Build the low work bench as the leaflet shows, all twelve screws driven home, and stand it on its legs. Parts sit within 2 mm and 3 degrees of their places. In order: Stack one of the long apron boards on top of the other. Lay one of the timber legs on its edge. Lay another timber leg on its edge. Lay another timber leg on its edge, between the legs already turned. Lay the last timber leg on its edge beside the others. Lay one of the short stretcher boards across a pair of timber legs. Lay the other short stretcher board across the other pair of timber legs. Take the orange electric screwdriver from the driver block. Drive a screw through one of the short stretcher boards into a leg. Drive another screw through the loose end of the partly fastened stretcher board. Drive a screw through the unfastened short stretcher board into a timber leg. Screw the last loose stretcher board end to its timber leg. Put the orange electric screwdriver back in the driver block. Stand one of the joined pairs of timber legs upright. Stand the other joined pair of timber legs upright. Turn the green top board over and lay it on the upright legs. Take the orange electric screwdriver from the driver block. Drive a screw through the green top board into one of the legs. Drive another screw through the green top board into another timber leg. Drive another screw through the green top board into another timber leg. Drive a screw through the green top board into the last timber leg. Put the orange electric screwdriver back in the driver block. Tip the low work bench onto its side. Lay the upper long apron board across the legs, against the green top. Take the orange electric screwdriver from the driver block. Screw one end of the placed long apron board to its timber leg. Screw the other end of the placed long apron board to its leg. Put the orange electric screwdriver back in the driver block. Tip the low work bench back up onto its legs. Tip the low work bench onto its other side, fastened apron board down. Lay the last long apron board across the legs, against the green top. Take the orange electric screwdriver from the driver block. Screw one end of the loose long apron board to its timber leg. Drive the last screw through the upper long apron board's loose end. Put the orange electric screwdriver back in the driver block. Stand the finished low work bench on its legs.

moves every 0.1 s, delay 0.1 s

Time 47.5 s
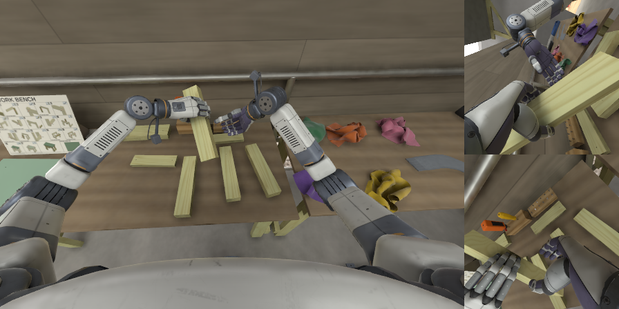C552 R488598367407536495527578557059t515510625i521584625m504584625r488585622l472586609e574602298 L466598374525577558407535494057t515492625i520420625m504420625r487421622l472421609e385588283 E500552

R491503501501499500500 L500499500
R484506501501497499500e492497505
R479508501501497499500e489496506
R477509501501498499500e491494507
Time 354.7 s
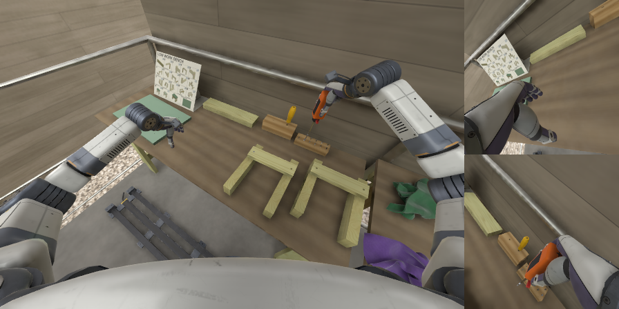C552 R587592383490599513515489598038t512516628i521569629m502568625r490542558l478541553e623573279 L435626374499600500482499402084t515502625i521404626m504404625r488403622l473404607e384588282 E500552

R470494452499484500500e517490474
R470495453499484500500e514490477
R472495454499485501500e513490477
R475496457499486501500
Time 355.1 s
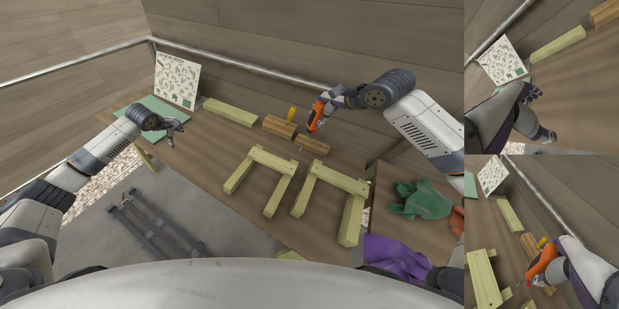C552 R575590364487599510493489599038t512516628i521569629m502568625r490542558l478541553e630570269 L435626374499600500482499402084t515502625i521404626m504404625r488403622l473404607e384588282 E500552

R481500465499489501500
R487504475500492500500
R493507486
R497507495
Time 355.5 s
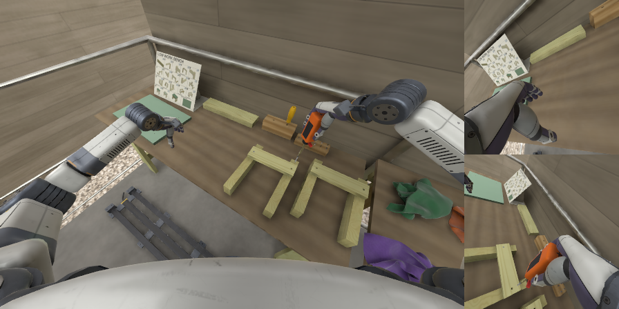C552 R566590347485599507476489596038t512516628i521569629m502568625r490542558l478541553e634567261 L435626375499600500482499402084t515502625i521404626m504404625r488403622l473404607e384588282 E500552

R499505499
hold
hold
R500498500
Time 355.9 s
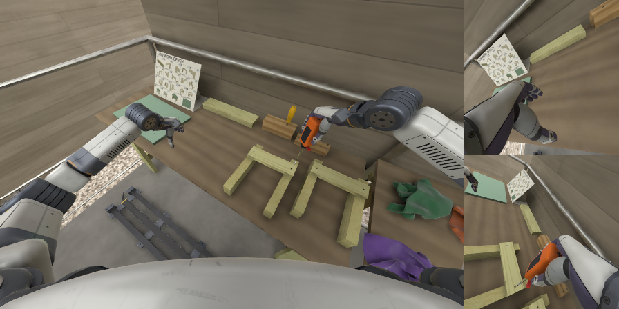C552 R565592345485599507474489596038t512516628i521569629m502568625r490542558l478541553e634567260 L435626374499600500482499402084t515502625i521404626m504404625r488403622l473404607e384588282 E500552

hold
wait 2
R500494500
R501490499
R506487497499500498500
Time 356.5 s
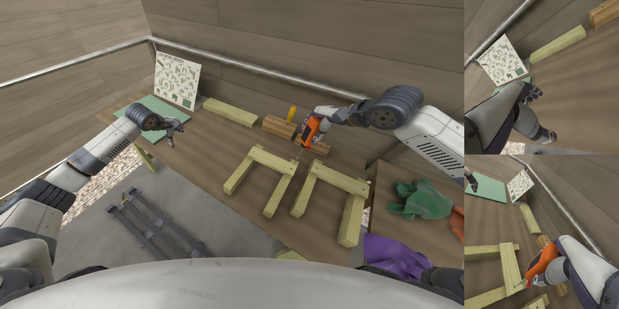C552 R565591345485599507474489596038t512516628i521569629m502568625r490542558l478541553e634567260 L435626374499600500482499402084t515502625i521404626m504404625r488403622l473404607e384588282 E500552

R512488493498500497500
R520489489497500495500
R525491485497500493500
R527494484497500492500
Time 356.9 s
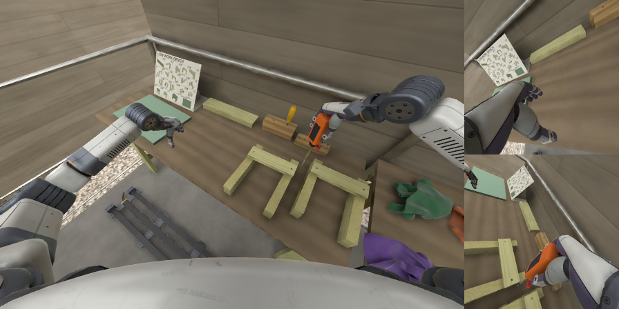C552 R571586342490599504474493596038t512516628i521569629m502568625r490542558l478541553e636563258 L435626374499600500482499402084t515502625i521404626m504404625r488403622l473404607e384588282 E500552

R525497485497500492500
R519499489497500494500
R514500493498501496500
hold
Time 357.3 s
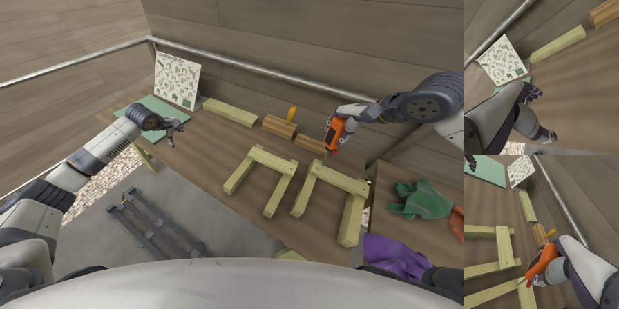C552 R580586337500600501474499597038t512516628i521569629m502568625r490542558l478541553e638557251 L435626375499600500482499402084t515502625i521404626m504404625r488403622l473404607e384588282 E500552

hold
R500499500
R500499500
hold
B498498496
B493490486
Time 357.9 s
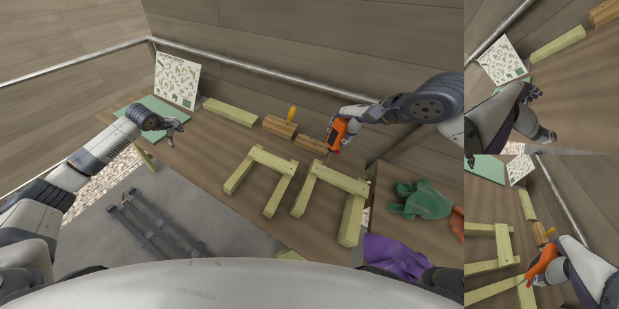C552 R581586337501600500475500597038t512516628i521569629m502568625r490542558l478541553e639556250 L435626374499600500482499402084t515502625i521404626m504404625r488403622l473404607e384588282 E500552

B486479471
B479467455
B474457442
B472450435
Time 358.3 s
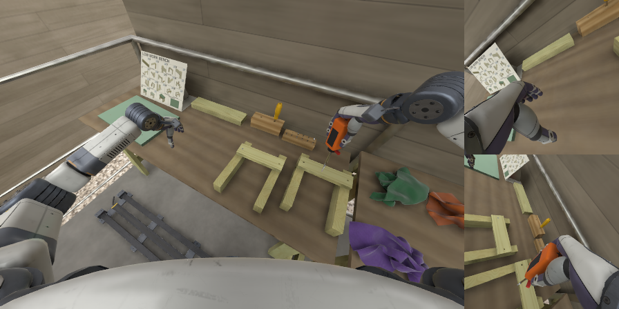C552 R582586336501600500475501597038t512516628i521569629m502568625r490542558l478541553e644556245 L436627374499600499482499402084t515502625i521404626m504404625r488403622l473404607e390588282 E500552

B472445430
B475443428
B479444430
B484449437
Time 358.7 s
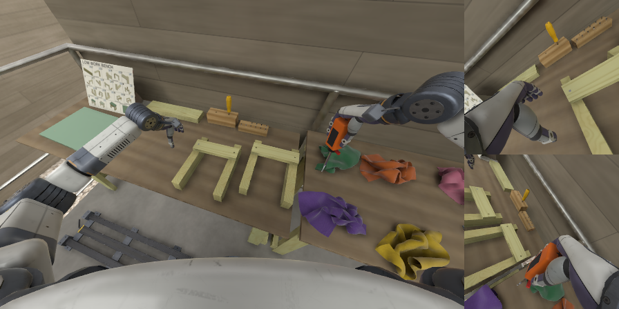C552 R581586337500600500475500597038t512516628i521569629m502568625r490542558l478541553e643556244 L435626374499600499482499402084t515502625i521404626m504404625r488403622l473404607e389588284 E500552

B489456447
B493466459
B496478474
B498491489
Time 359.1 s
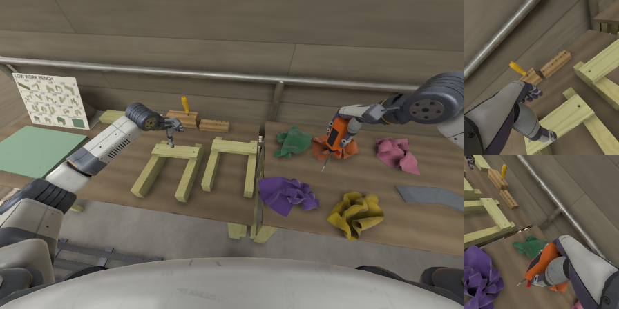C552 R581586337500600500475500597038t512516628i521569629m502568625r490542558l478541553e637556250 L434626374498600499482499402084t515502625i521404626m504404625r488403622l473404607e383588282 E500552

hold
hold
hold
hold
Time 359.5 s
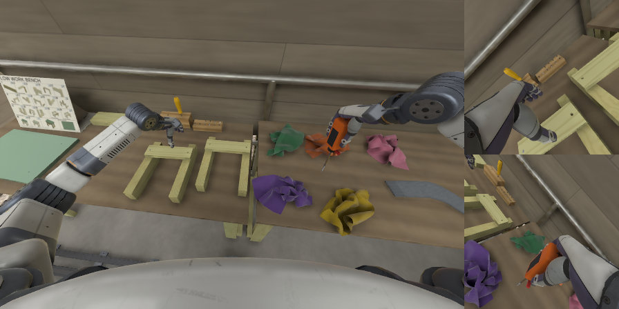C552 R581586337501600500475500597038t512516628i521569629m502568625r490542558l478541553e639556250 L435626375499600500483499402084t515502625i521404626m504404625r488403622l473404607e385588282 E500552

hold
hold
hold
hold
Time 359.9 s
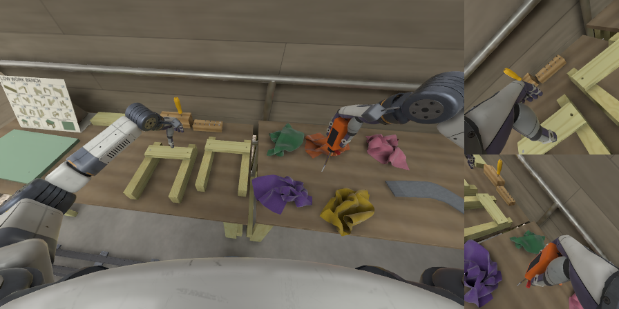C552 R581586337500600500475500597038t512516628i521569629m502568625r490542558l478541553e638556250 L435626374499600500482499402084t515502625i521404626m504404625r488403622l473404607e384588282 E500552

hold
hold
L500502497500498500500t500497500i500503500m500503501r500503500l500501500
L499505495500497500500t500488501i500506501m500504500
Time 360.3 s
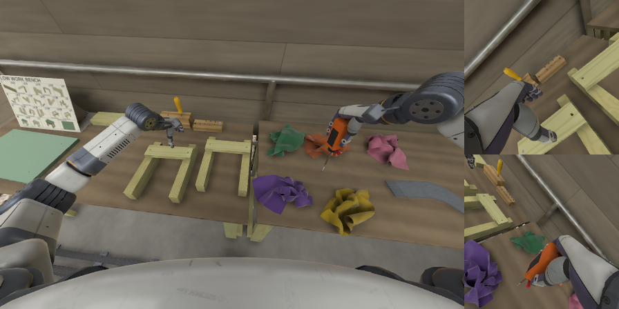C552 R581586337501600500475500597038t512516628i521569629m502568625r490542558l478541553e639556250 L435626374499600500482499402084t515502625i521404626m504404625r488403622l473404607e384588282 E500552

L498507493500495500500t500498500i500502500m500502500
L498506492500494500500t501485500i500507500m500505499
L499506492500494500500t500504499i500499499m500499500
L499505494500496500500m500499500
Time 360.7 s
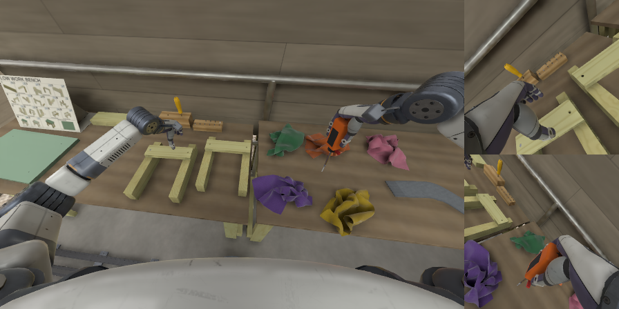C552 R581586337501600500475500597038t512516628i521569629m502568625r490542558l478541553e639556250 L434628372499600499489499401071t515494625i521409626m504408625r488406622l473409608e384590280 E500552

L499503496500498500500
L499501498500499500500
hold
Lt500501500
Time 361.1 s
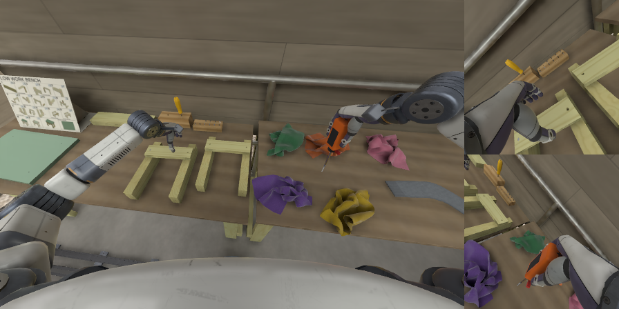C552 R581586337501600500475500597038t512516628i521569629m502568625r490542558l478541553e639556250 L434630370499600500493499400077t515499624i521407625m504407625r488406622l473409608e383590278 E500552

hold
hold
L500505500
L500511500
L499521499
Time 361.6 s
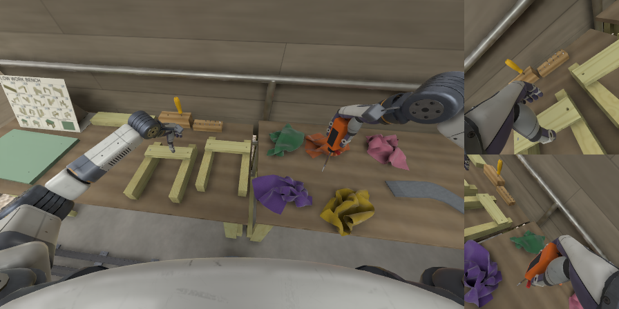C552 R581586337501600500475500597038t512516628i521569629m502568625r490542558l478541553e639556250 L434631370499600499493499400078t515500624i521407625m504407625r488406622l473409608e383591278 E500552

L499526499
L499528499
L499525499
L500522499
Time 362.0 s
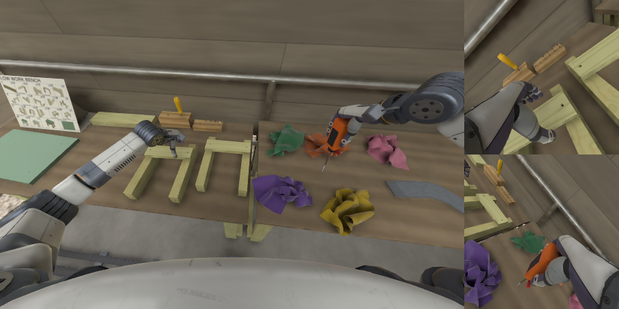C552 R581586337501600500475500597038t512516628i521569629m502568625r490542558l478541553e639556250 L434641370499600499493499400078t515500624i521407625m504407625r488406622l473409608e385594277 E500552

L501520499
L501514500
L500509500
L500504500
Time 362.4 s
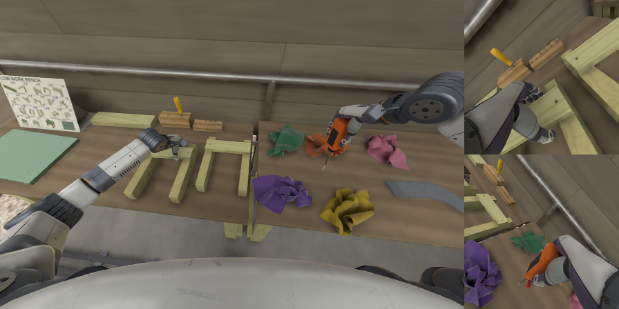C552 R581586337501600500475500597038t512516628i521569629m502568625r490542558l478541553e639556250 L434648370499600499493499400078t515500624i521407625m504407625r488406622l473409608e386597276 E500552

hold
hold
hold
Lt503483500i500515500m500515500
Lt504468500i501517501m499514502
